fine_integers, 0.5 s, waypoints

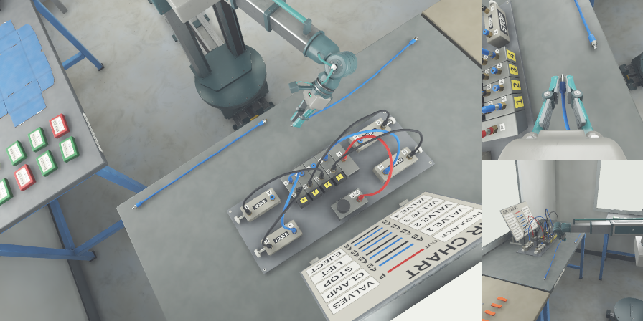R 755 -8 63, 0 -67 -74, -94 24 -22, 12. Base. Camera 1158 -243 1066, -36 1 -93, 51 84 -19
75525,-774,6312,15077,-21192,8187,1151,0,0,0

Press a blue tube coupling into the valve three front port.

76272,-1311,6725,14507,-22556,7949,13,10,-1,-2
